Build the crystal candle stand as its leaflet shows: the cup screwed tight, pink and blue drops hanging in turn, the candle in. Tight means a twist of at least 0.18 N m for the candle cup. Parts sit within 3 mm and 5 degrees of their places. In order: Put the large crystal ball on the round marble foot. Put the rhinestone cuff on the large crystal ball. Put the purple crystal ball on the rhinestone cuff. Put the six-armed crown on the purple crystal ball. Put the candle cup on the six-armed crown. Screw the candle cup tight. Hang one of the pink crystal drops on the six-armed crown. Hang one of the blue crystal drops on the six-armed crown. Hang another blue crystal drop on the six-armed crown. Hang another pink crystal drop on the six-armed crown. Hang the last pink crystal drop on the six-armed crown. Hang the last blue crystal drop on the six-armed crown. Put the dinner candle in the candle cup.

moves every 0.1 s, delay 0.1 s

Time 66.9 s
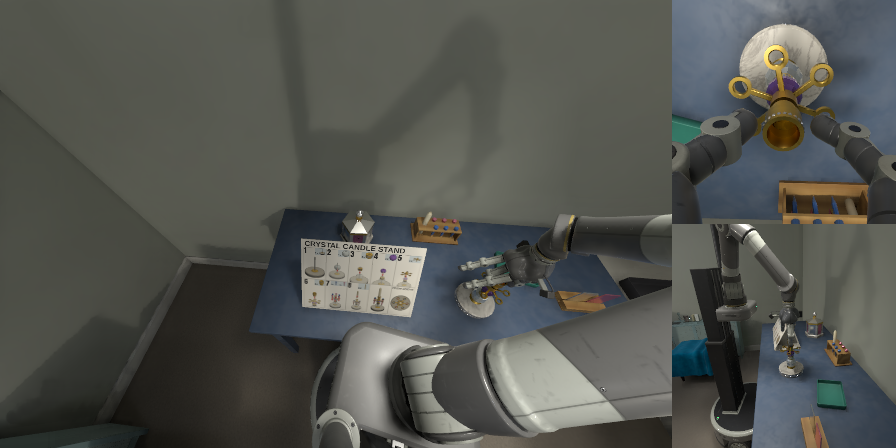C553 R636676323500600500400500506043t500466675i530622660m500532678r470625657e598537264

hold
hold
Rt500504500i500503497m500495500
hold
Rm500495500
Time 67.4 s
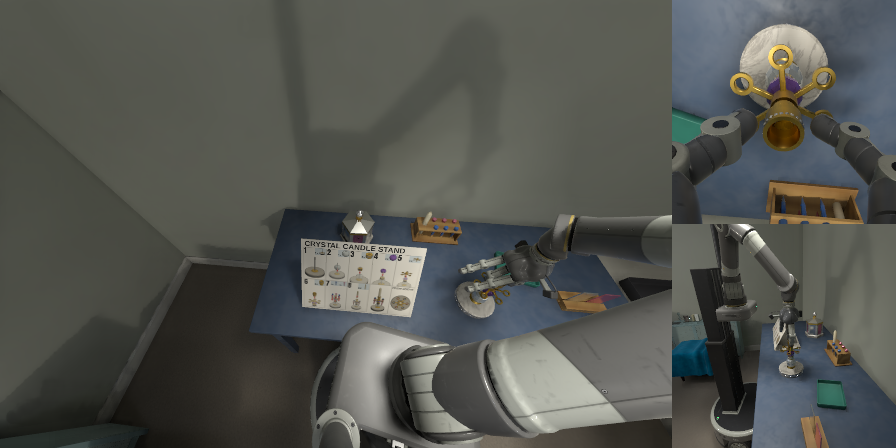C553 R636676323500600500400500502042t500467675i530622660m500531678r470625657e598537264

Rt500504500m500495500
Rt500504500m500495500
Rt500504500m500495500
Rt500504501m500499500
Rt500504499i500503497m500492497r500499501
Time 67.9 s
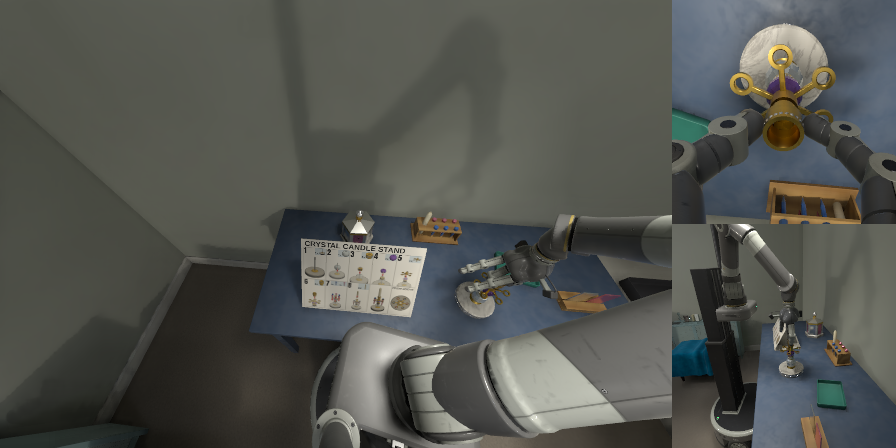C553 R636676323500600500400500503029t500473676i530621660m500525678r470625657e598537264

Rt500514495i500500499m500476491r500494505
Rt500523490i500496503m500463482r500493506
R500500500500512500500t500525489i500494505m500460480r500493506
R500500500500534500500t500526489i500494504m500460480r500492506
R500500501500549500500i500496503r500492506
R500500501500553500500i500496502r500492506
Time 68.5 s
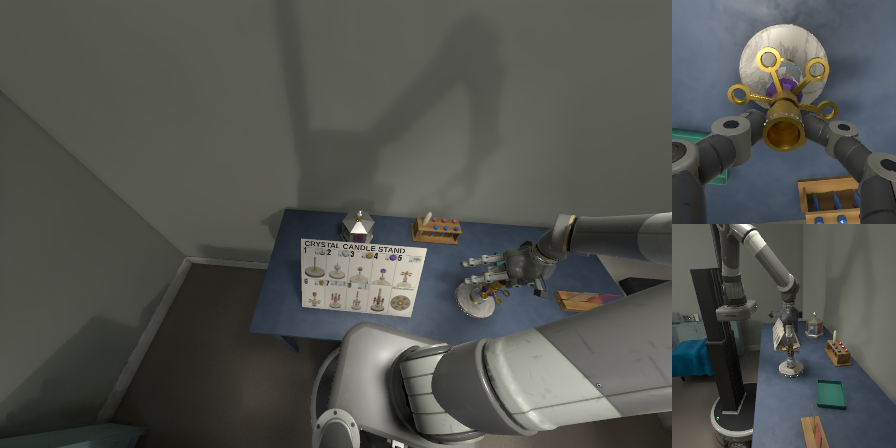C553 R636676323500600500407500536025t500475675i530612668m500523677r470615665e597537265

R500500500500553500500i500494504r500492505
R500500500500553500500i500496503r500492505
R500499500500553500500i500494503e492497509
R500499500500553500500i500497501r500494503
R500499500500553500500i500499500r500495503
